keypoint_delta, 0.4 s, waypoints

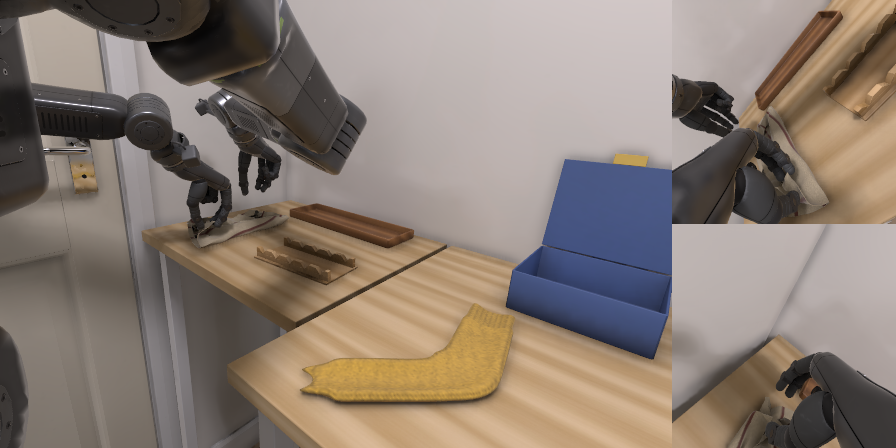R -192 192 880, -15 98 9, 49 0 87, 38, tips 15 20 125, 24 73 125, 6 73 125, -10 40 66, -21 39 60. L -246 226 712, -15 98 14, -67 0 -74, 18, tips 15 -29 124, 24 -62 125, 6 -62 125, -10 -40 66, -22 -39 60. Base. Camera 273, 1 30 95, 100 -3 0

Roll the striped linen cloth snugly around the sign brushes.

R500500500502500504498500496t500500500i500500500m500500500l500500500 L500500500509500510491500490t499493500i500508500m500508500r500500501l500501500 B500500500
